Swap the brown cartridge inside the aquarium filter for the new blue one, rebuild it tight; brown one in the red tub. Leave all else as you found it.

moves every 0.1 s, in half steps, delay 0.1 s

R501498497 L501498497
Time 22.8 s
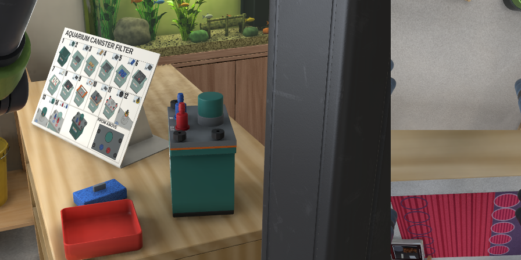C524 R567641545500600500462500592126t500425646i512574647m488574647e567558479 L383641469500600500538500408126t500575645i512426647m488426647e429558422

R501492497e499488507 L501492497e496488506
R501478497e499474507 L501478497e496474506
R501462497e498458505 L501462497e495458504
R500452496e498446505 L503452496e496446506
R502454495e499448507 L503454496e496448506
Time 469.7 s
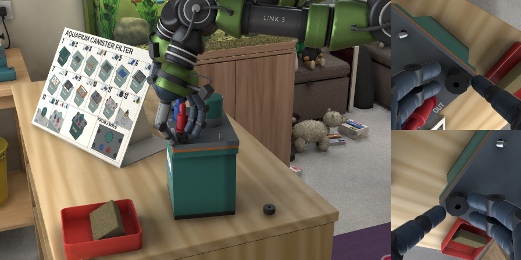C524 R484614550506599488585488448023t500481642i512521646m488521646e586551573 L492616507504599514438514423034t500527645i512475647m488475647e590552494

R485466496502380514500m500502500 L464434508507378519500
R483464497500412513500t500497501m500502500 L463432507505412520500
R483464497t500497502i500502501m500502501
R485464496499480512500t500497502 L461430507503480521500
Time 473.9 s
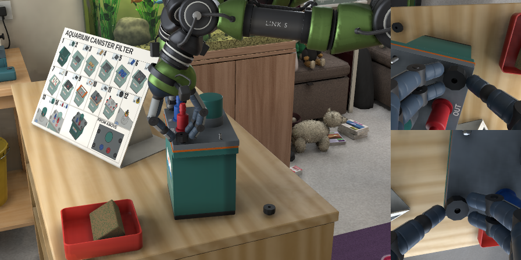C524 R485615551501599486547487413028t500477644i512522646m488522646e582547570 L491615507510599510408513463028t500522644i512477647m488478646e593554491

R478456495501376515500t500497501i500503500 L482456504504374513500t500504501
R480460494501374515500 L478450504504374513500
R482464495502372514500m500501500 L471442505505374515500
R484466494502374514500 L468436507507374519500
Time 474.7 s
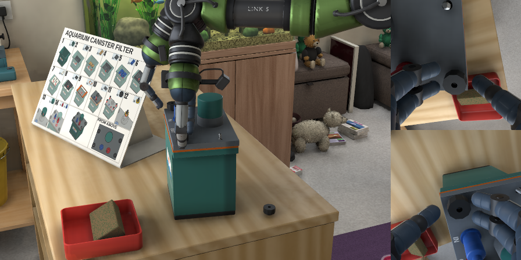C524 R484615551511599495599489508034t500474645i512525646m488525647e586553575 L492616507496599512497512401034t500527645i512475646m488476646e585546496

L460430508
hold
Rt500503500i500497500m500496500 Lt500496500i500504500m500504500
Rt500510500i500490500m500495500 Lt500490500i500510500
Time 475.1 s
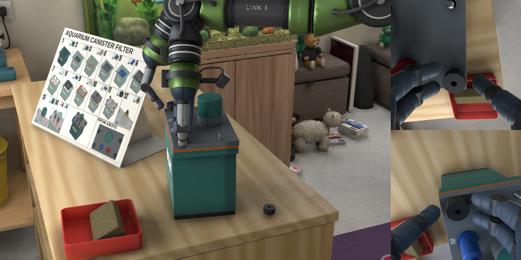C524 R485615551512599495599489509033t500475645i512525646m488525647e587553576 L492615507495599512498512401033t500526645i512475646m488476646e584546497

R481460493497502512500m500495500 L460434510506502522500t500490500m500505500
R482460495497506512500t500504500i500496500m500495500 L462434509505508520500t500495500i500505500m500505500
R482460495497512512500m500495500 L464436508505514520500t500499500i500503500m500504500
R482460495496524511500i500499500m500498500 L468440507502526519500i500500499m500504500
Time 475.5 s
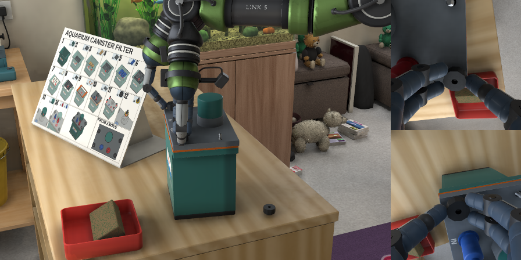C524 R485615551511599495599489507020t500481645i512519647m488519647e587553576 L491615507496599512495512401020t500519646i512483647m488482646e584546497

R482460495496540511500t500514494i500489496m500490496 L468444507502540519500t500487495i500510497m500508497
R483458497494568510500t500525488i500480492m500483492 L472450507501566515500t500475488i500519492m500516493
R483456497494592510500t500523490i500483494m500485494 L477458507500592513500t500470484i500523490m500520491
R482452495493612512500t500524489i500482493m500483493 L480460505500610513500t500474486i500521491m500517493
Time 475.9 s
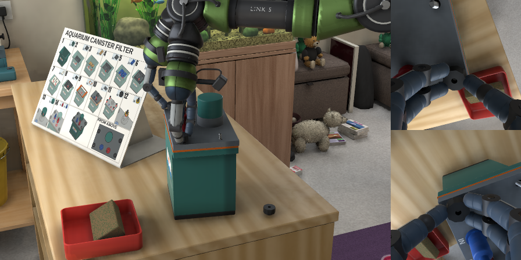C524 R485616551510599490596488476016t500484644i512517646m488516646e587553574 L491615507500599513465513407014t500516644i512485646m488485645e587549495

R480448494493620512500t500527486i500479491m500480491 L483464506500620513500t500475488m500516494
R477442493492622515500t500529484i500476489m500478490 L484466508499622512500t500476488i500520491
R472436492490624516500t500532482i500474488m500477489 L486468507499624512500m500515494
R466426490489624519500t500531482 L486468507499624512500t500477489i500519492
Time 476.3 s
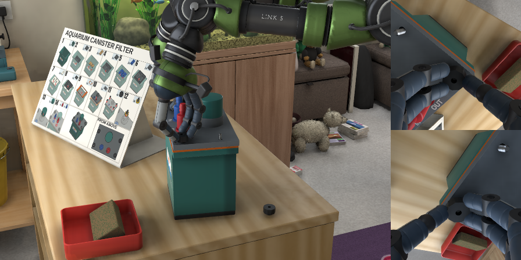C524 R485616551503599486562487422014t500484644i512516646m488516645e584549571 L491615507508599511416513448013t500516644i512485646m488486645e592554492

R460418486488618521500 L486468507501618511500
R457416485489586523500m500477489 L486468507501586511500
R455416486492550524500 Lt500478490m500514494
Rt500531482i500473487m500476488 Lt500479490i500519492m500513494
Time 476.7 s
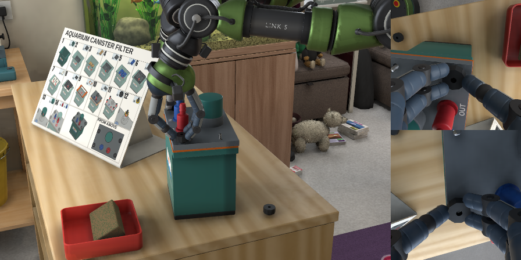C524 R486616552496599486517487402014t500485643i512516646m488516645e579544569 L490615507512599506401512495013t500515644i512484646m488486645e593555490

Lt500480491
R455416484 Lt500481491i500518492m500513495
hold
Rt500517493i500486495m500487495 Lt500490496i500509497m500507498
R455416484492496526500t500501500i500499500m500499500 L488468503500496509500t500499500i500501500m500501500
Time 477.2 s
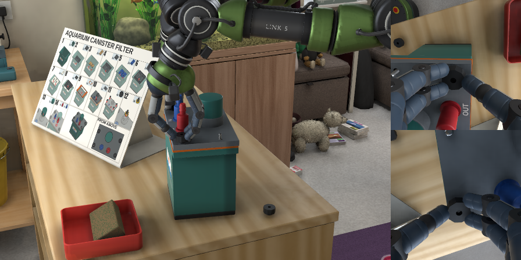C524 R486616551496599487512488401014t500485643i512516646m488516645e578543568 L490615507512599506401512500014t500515644i512484646m488485645e593555490

R455418486493488523500t500499500i500501500m500501500 L488468503502488508500t500502500i500499500m500499500
R458422487493474523500t500498500i500502500m500503500 L490468503502474508500t500503500i500498500m500498500
R462430490495450522500t500498499i500503499m500504499 L489470501502450508500t500504499i500497499m500497499
R466440490499420521500t500495500i500506500m500506500 L489470501503418507500t500507500i500493500m500493500
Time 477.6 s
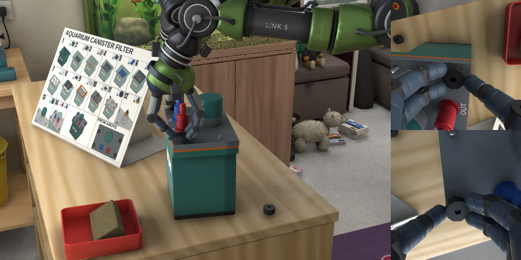C524 R485615551497599486523487404020t500481644i512519646m488518645e579544569 L490615507511599507401512489020t500518644i512481647m488482646e593555490

R472446492500396518500t500493501i500506500m500506501 L489468501504394509500t500507501i500492500
R477454493502380517500 L487464502505380511500i500494500
R480458494501376515500 L484458503503374512500t500503501i500498500m500497501
R482462495502374514500 L478450504504372513500
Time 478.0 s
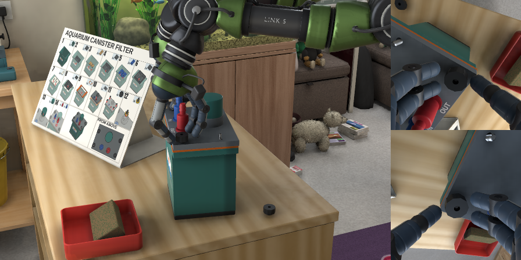C524 R485615551504599486574488434032t500475645i512525646m488524646e585550572 L491615507507599513425514435033t500525645i512474647m488476646e592553493

R484464494502374514500m500501500 L471442505505372515500
R484466494502374514500 L468436507507374519500
R482466495502394514500 L463432507505394520500
R482466495500432513500 L463430507505430520500
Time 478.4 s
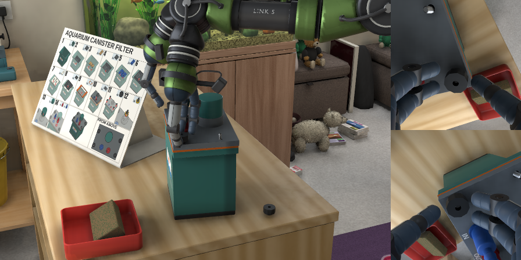C524 R484614550510599492599489488033t500474645i512525646m488525646e586552574 L492616507498599514476513404033t500526645i512475647m488475647e588549495

L461430507503466521500
hold
R485460496497496512500
R484458494
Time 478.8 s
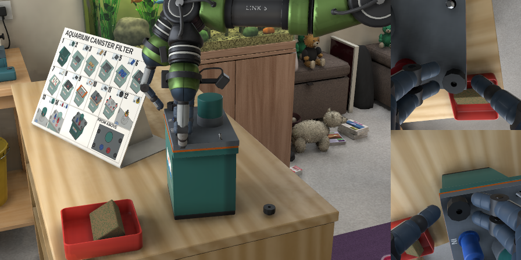C524 R485616551512599495599489509033t500474645i512525646m488525646e587553576 L492616507496599512498512401033t500526645i512475647m488475647e584546497

hold
hold
hold
hold
Rt500507500i500492500m500492500 Lt500495500i500508500m500505500
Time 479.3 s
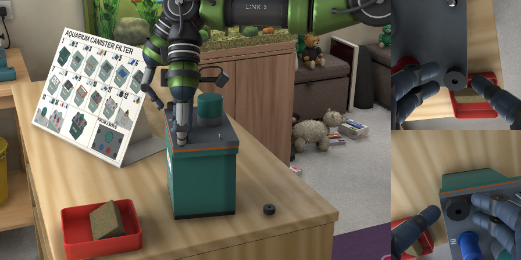C524 R485615551511599495599490510033t500474645i512525646m488525646e587553576 L491615507495599512498512401033t500526645i512475647m488475647e584545497

R482458495498504510500t500503499i500497499m500497499 L464436508505504520500i500510500
R482458495496508511500t500518494i500486496m500486496 L466436508505508520500t500495500i500505500m500505500
R482458495496514511500t500503500i500496500m500496500 L466438508505514520500t500495500i500505500m500505500
R482458495497524512500t500501502 L467440505502524519500t500495500i500503500m500505500
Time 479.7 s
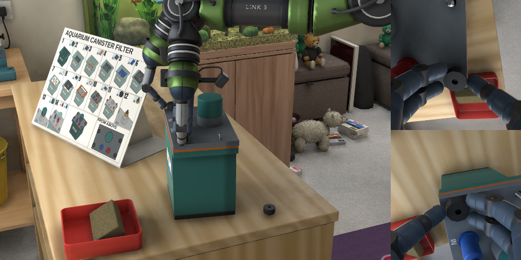C524 R485615551511599494599489506018t500483643i512518645m488518645e587553576 L491615507496599513495512401022t500520645i512482647m488480647e585546497

R482458495496538511500t500508497i500493498m500493498 L469444506502538519500t500496499i500504499m500503499
R482458495494560512500t500525486i500480491m500480491 L471448505502560517500t500486494i500511496m500510496
R480456496494578512500t500538473i500470484m500469483 L474454506501578515500t500477488i500518492m500518492
R480454496494590512500t500536476m500470484 L478458504500590513500
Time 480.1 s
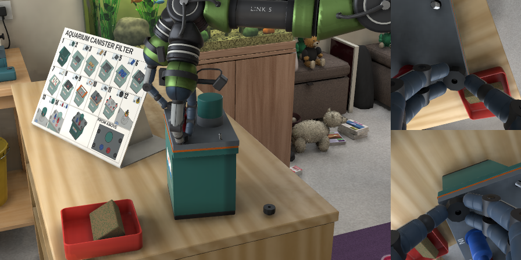C524 R485616551510599491597488479015t500484643i512516645m488517645e587553574 L491615507500599513468513406015t500517644i512485646m488485645e588549495

R482450495494596512500t500536476i500470484m500468483 L480460505500596513500t500478489i500519492m500516494
R480446494494598514500t500535477i500470485 L482462504500598513500t500477488i500521491m500518493
R476442492492598515500 L483464506499598512500t500476488
R471436490491600518500i500472486m500467483 L483466506499598512500
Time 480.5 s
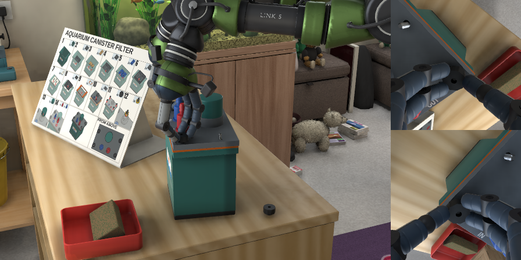C524 R485616552506599487578487438013t500485642i512514644m488517645e586551573 L491615507505599513429513431013t500516644i512485646m488485645e591552494

R467430487491600518500 L485468505500598509500
R460424486490600520500 L486470507500598509500t500477489i500520491m500516493
R455416484489594523500 L486470507500592509500t500478490m500516494
R453416485489568523500 L487472506501568511500t500480491m500514495
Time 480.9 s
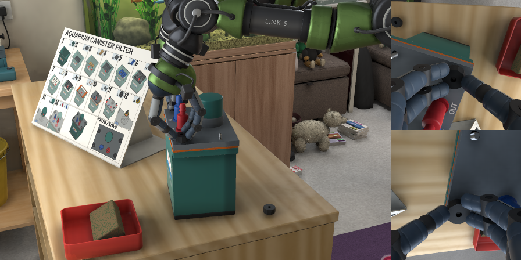C524 R486616552498599486528487405013t500485642i512514644m488517645e580545569 L490614507511599507402512483006t500509641i512485646m488487645e593554491

R450414484492540524500 Lt500488494i500517493
R450416484 Lt500491496i500514494m500510495
Rt500534478m500466482 L490478503502504508500t500493497i500512495m500508496
Lt500495498i500511496m500507497
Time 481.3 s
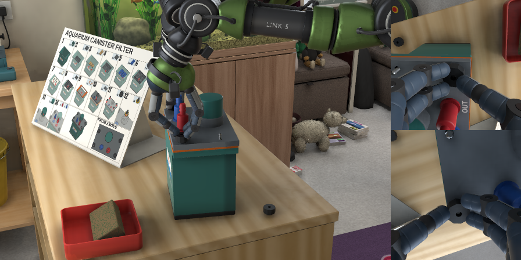C524 R486616551496599487512487401013t500485642i512514645m488517646e578543568 L490614507511599506401511500006t500509642i512485646m488487645e593555490

R451416486 Lt500496499i500510497m500506498
Lt500497499i500509497
Lm500505498
Lt500498499i500508497
L486470502502500508500t500498500m500504498
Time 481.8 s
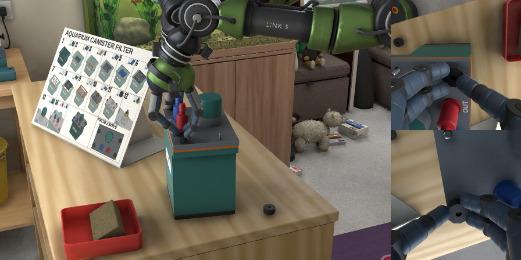C524 R485616551495599487512487401013t500485642i512513645m488517646e578542568 L490614508511599505401511500006t500509642i512485646m488486646e593555490

Rm500465480
hold
hold
hold
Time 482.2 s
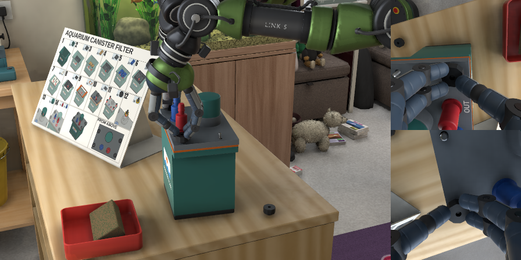C524 R484615551494599486512487402012t500486642i512512645m488517646e578542568 L490614507512599505401512501007t500508642i512484647m488485646e593554490

R465424488494498520500t500528484i500480490m500471485 L490474503503496510500
R467426487494494520500t500511495i500493497m500488496 L492478502502492508500t500503501i500506498m500502499
R464434484495480522500t500494502i500513506m500501501 L491480500502480508500t500510502i500497499m500495500
R466438485497464521500t500493502i500516506m500503501 L491480500501464506500t500516503i500491500m500490501
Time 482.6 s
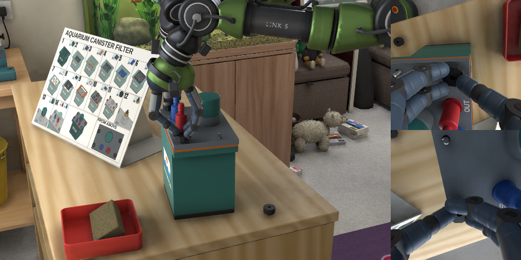C524 R485614552495599487513487402000t500491640i512500640m488516645e578542568 L490614508511599506401511498007t500509642i512485646m488486645e593554490

R472448487498434519500t500492502i500514504m500505501 L491480500503434505500t500517504i500490501m500489502
R475454490499406516500t500491503i500509502m500507501 L493478499503406507500t500514502i500491501
R476460492499384516500t500487504i500510502m500508501 L491474500503386507500t500505501i500496501
R476462492501376515500t500484505i500509501m500505500 L487468502504376509500t500501500i500499500m500499500
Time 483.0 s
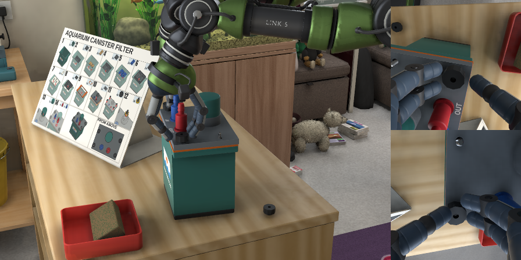C524 R486614551501599486547487412016t500485640i512516645m488521646e583548570 L491615507509599510408513463034t500527646i512475647m488476647e593554492

R478466491501372515500t500483505i500508501m500503500 L481460502505374511500
R480468490502372514500t500487504 L477452502504372513500
R485472492503372512500t500498501 L473444504505372515500
R487472495502380513500t500505500 L469436506506378517500
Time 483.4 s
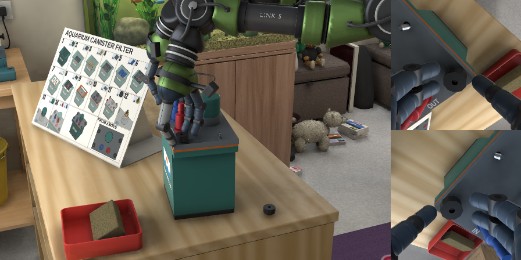C524 R484614550507599488589489455038t500469646i512524646m488525646e586551573 L491616507503599514445514418034t500527646i512475647m488475647e590551494

R485468496500412513500 L465430506505412520500
R483464497498450514500 L461428506504450522500
hold
hold
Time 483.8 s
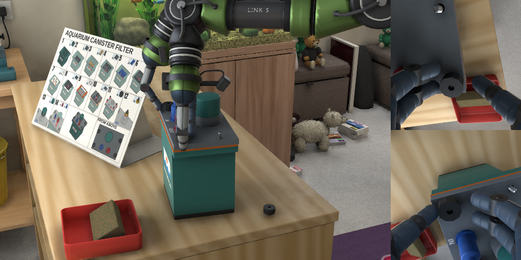C524 R485616551512599495599489508035t500473646i512524646m488525646e586553575 L492616506497599512497512401034t500527646i512475647m488475647e585546496

L458428509
Rt500501499
Rt500502499
R478454495 L460432510
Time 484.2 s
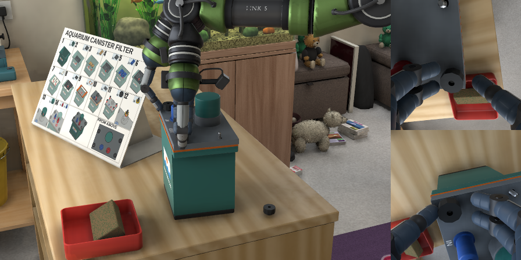C524 R485616551512599495599489509034t500473645i512524646m488525646e586553576 L492616507496599512498512401034t500527646i512475647m488475647e584546497

R468450493t500502500 L457430512
R463446493496500515500 L455430513
R463446493
Rt500499500
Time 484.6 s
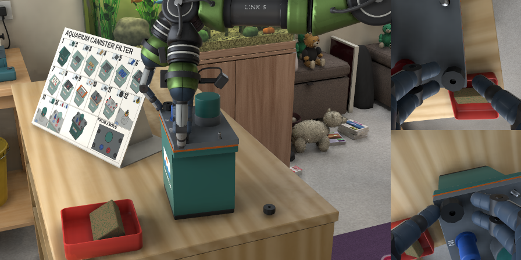C524 R483615551512599495599489509033t500475645i512524646m488525646e585551575 L491615507496599512498512401034t500527646i512475647m488475647e583544497

hold
hold
L460428508505500524500
hold
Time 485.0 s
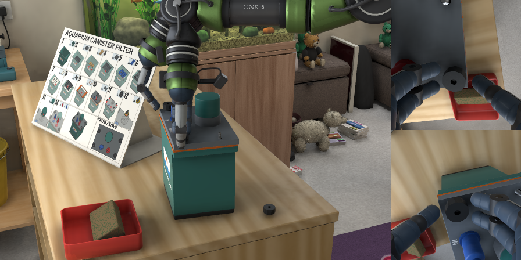C524 R483616551511599495599489509034t500474645i512524646m488525646e585551575 L491616507496599512498512401034t500527646i512475647m488475647e583544497

hold
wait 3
R476448492
R474446492
hold
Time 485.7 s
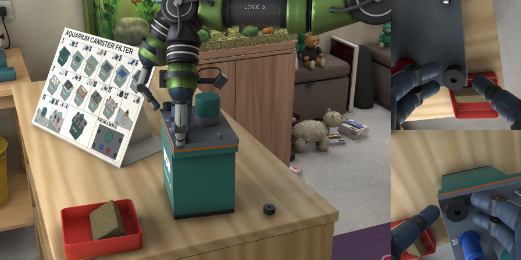C524 R483616551511599495599489509034t500474645i512524646m488525646e584551575 L491616507495599512498512401034t500527646i512475647m488475647e583545497

hold
R474446492
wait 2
Rt500502500i500499500m500498500 Lt500497500i500503500m500503500
R477446493496502515500t500510500i500491500m500490500 L460430510506502522500t500490500i500505500m500506500
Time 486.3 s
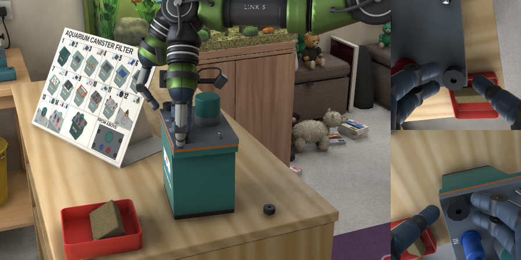C524 R482615551512599495599489509034t500474645i512524646m488525646e584551575 L491616507496599512498512401034t500527646i512475647m488475647e584545497

R477448493496506515500t500510497i500493498m500493498 L462430509504506522500t500493500i500505500
R477448493496512515500t500502500i500499500m500498500 L464432508503512521500t500495500i500505500m500506500
R477448493496524515500t500503501i500497501m500496501 L466434508503526521500t500496500i500505500m500506500
R475446494495538513500t500497501m500502501 L466440508502540519500i500505500m500504500
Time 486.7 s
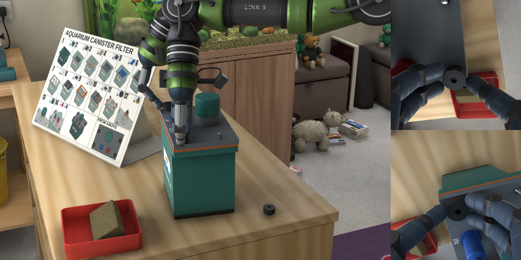C524 R482615551511599494599489505021t500481644i512519645m488519646e584551575 L491616507496599512494512401021t500519646i512480647m488482647e584546497

R476446496495560513500t500498501 L468444507502560517500t500490497i500507498m500507498
R474446497493578512500t500508497i500494498m500493498 L472450507501578515500t500480491i500514494m500514494
R473444495492592515500t500522491i500485494m500482494 L476456505501590515500t500476488i500517492m500517492
R471440494492596515500t500531483i500478489m500475489 L478458506500596513500t500482491i500514494m500512495
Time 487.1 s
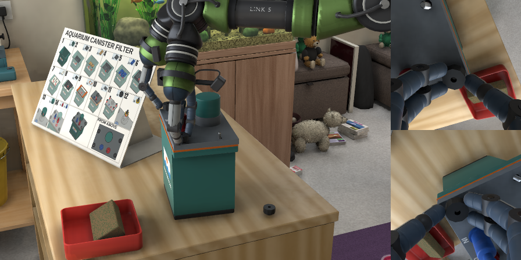C524 R483616551510599490596488473018t500482645i512516646m488517646e584550574 L490615507500599513462512408015t500517645i512482647m488486646e588549495

R470434492493598517500t500527486i500480491m500478490 L483462506500598513500t500482492i500515494
R466428490492598520500t500527486i500480491m500476490 L485464505499598512500t500483493i500517494
R463420489491600522500t500528485i500479490m500473488 L487468504500598509500t500486494m500506498
R458414487489598523500t500529484i500478490m500472487 L488468503500596509500t500485494i500520492m500507498
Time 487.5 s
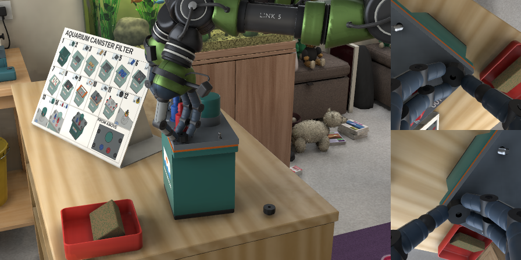C524 R483616552505599486568487428014t500485643i512514645m488517646e581547571 L490615508506599512420512441012t500514644i512480647m488489645e592553493

R453408485490594525500 L487468502500592509500
R458412487491580522500i500480490 L487468502498586510500t500487495i500519493m500505499
R450404484490556525500t500528485i500481491 L487468500498568510500t500488495i500515494m500504498
Rt500527486i500483492 L487468500500544509500t500490496i500514495m500503499
